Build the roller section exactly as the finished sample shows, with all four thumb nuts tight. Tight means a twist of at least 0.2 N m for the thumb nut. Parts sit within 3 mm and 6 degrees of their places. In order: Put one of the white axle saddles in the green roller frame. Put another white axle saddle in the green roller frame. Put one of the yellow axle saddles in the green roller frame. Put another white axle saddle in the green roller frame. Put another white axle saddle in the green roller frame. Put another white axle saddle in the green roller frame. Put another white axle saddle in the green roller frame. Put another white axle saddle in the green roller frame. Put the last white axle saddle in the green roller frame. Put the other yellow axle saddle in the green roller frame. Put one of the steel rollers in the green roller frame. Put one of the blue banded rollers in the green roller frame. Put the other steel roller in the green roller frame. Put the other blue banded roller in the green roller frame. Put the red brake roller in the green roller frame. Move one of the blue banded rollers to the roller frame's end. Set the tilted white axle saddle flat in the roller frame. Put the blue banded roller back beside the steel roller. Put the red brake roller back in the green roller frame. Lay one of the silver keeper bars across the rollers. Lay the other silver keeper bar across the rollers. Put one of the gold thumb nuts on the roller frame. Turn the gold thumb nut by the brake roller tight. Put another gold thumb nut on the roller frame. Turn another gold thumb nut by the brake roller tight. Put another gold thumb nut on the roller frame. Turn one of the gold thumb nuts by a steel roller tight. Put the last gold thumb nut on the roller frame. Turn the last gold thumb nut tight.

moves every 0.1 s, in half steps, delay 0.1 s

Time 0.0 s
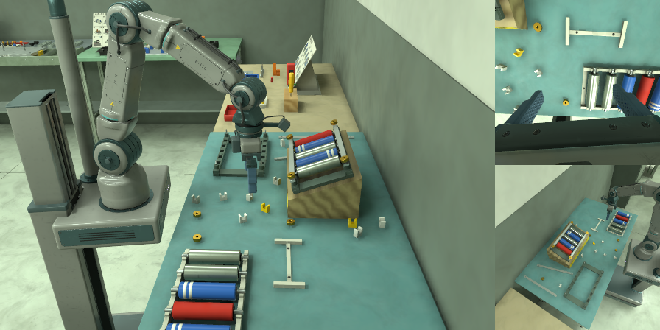C528 R496643495500600500508500400110e424546528

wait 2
R500502500e504492500
Re510484498
Re512476497
Re515472496
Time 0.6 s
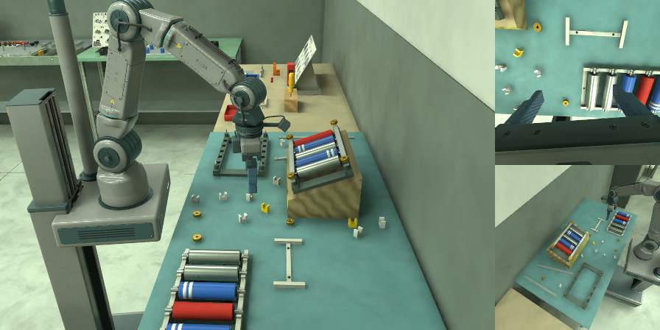C528 R496643495500600500508500400110e425545528

Re518470495
Re520468496
Re520468496
Re518472495
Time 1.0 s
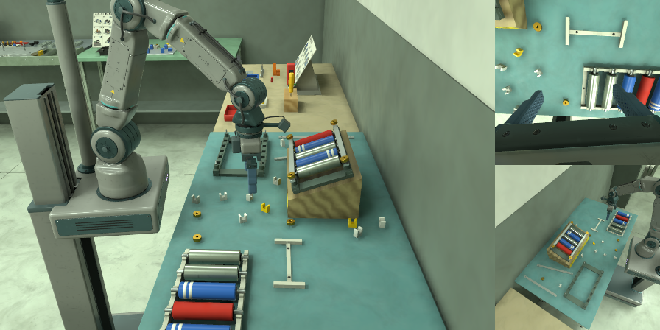C528 R496643495500600500508500400110e428538527

R500500500e515476496
R500498500e512480499
Re507488499
hold
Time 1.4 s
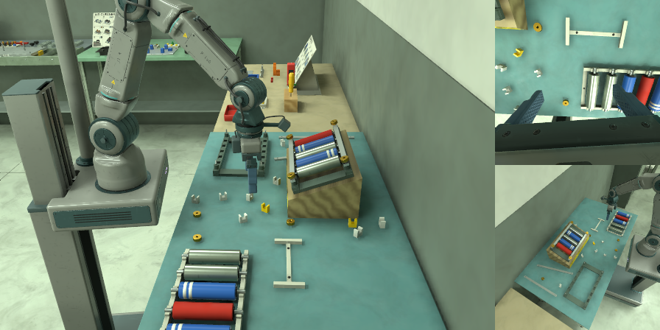C528 R496643495500600500508500400110e432533527

hold
hold
hold
B504500498
B515500491
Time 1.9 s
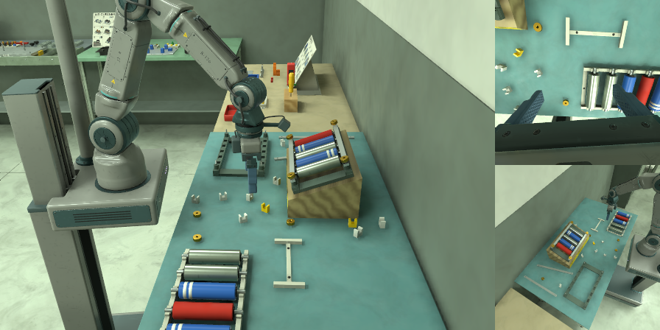C528 R496643495500600500508500400110e432533527

B531499481
B545499472
R505502498 B554498469
R501500498 B556498468
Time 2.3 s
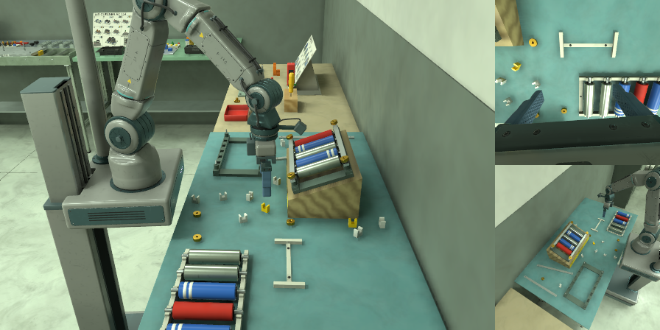C528 R508643489500600500502500400110e443533525

B552499470
B542499477
B528500484
B512500492
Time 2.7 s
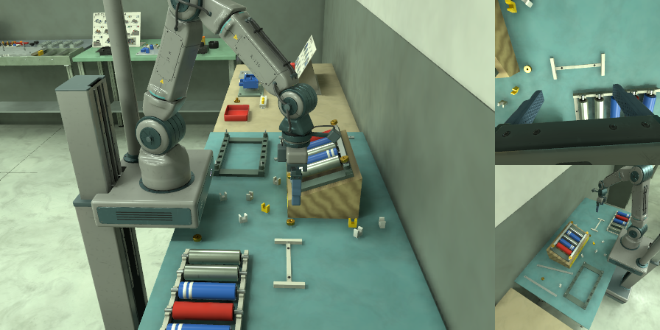C528 R525643480500600500494500400110e464533521

R495498502
hold
hold
hold
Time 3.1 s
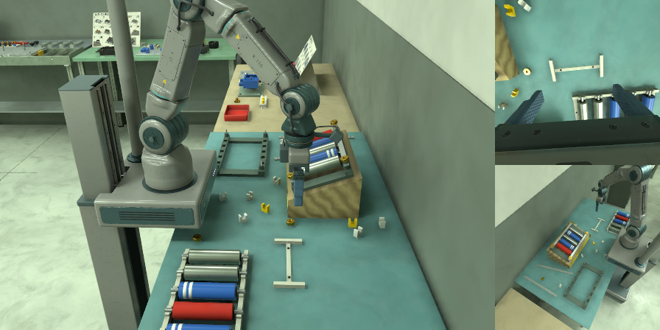C528 R525643479500600500493500400110e467532520

hold
hold
R530498517500506500460
R562496537500512500460
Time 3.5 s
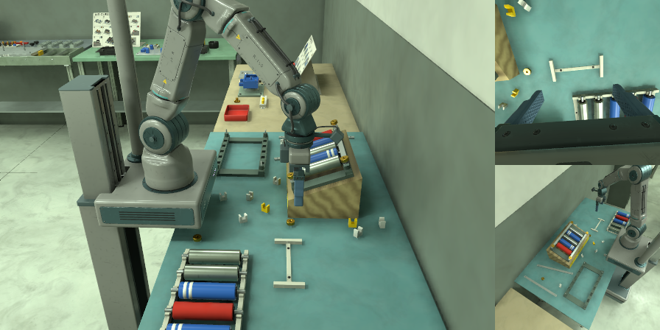C528 R526643480500600500492500400105e467532520

R584500552500516500460
R589506559500520500474
R590514562500524500500
R589524564500526500500
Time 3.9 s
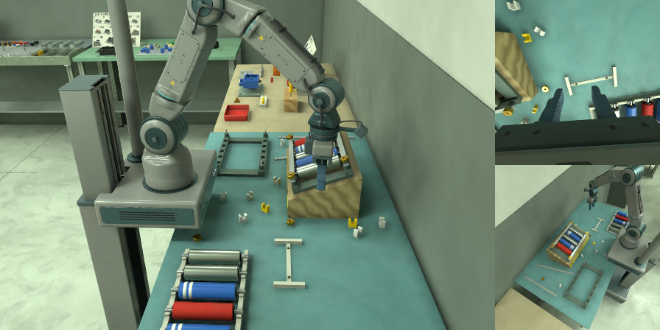C528 R543643491500600500479500402044e475536522

R586538560501526498500
R582550556501526498500
R573566547500528500500
R565578540500528500500
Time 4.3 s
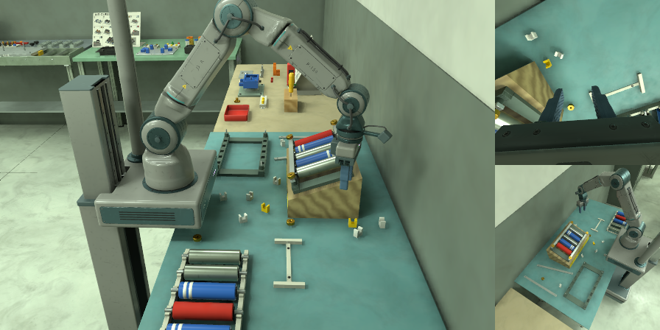C528 R562652503500600500460500408044e490544526

R551590532499526497500
R540600522499524497500
R531604513501522498500
R522602506501518498500
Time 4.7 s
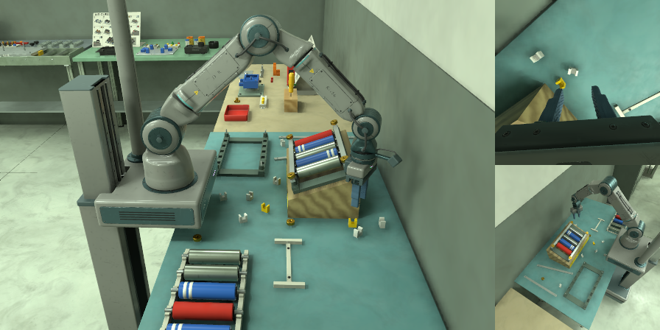C528 R572672509500600500444499417044e505557530

R508580502500514500500
R501554498500508500500
R499526497499504497500
hold
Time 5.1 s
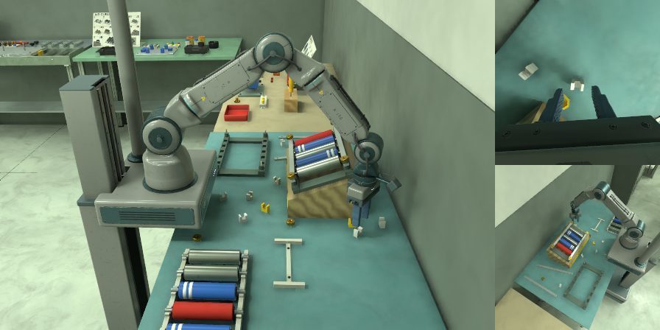C528 R574688510499600500437500423044e514568530

hold
hold
R499506502505510507500
R497512505512522512500
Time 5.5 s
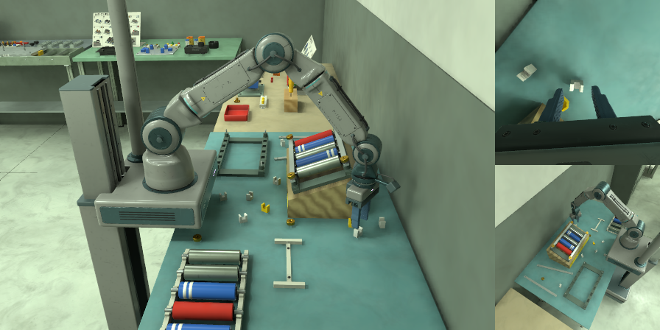C528 R574688510500600500436500423044e514568530

R497516505515528514500
R499516506514526513500
R500524504509516509500
R499532502
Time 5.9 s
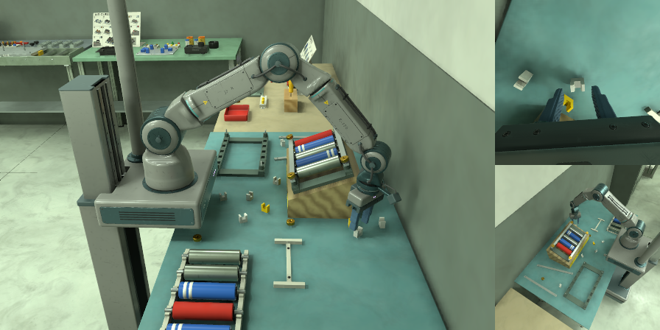C528 R574691511491599510423500437044e517573527

R498526499
R500514500
R500506500
hold
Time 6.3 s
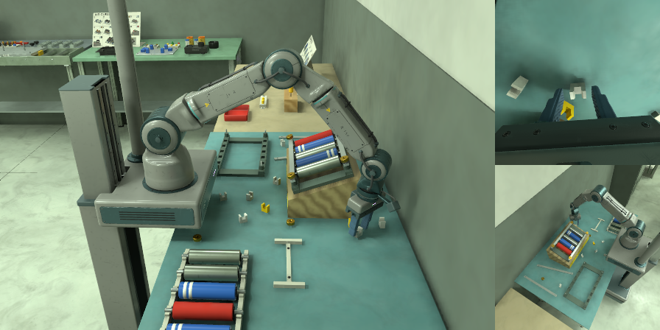C528 R573696511490599511422500437044e519577525

R500500500
R500500500500500500471
hold
hold
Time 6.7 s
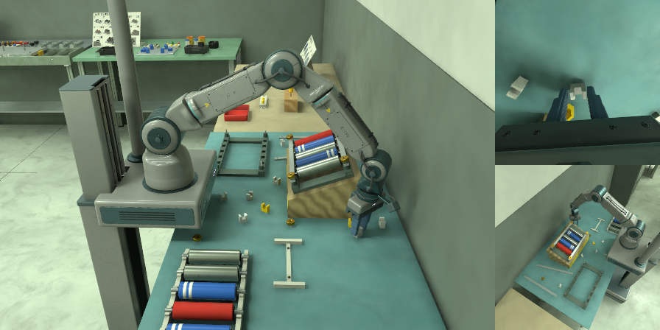C528 R574696511490599511422500437023e519577525

hold
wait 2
R496466503500498500500
R491432505500496500500
R480408508500492500500
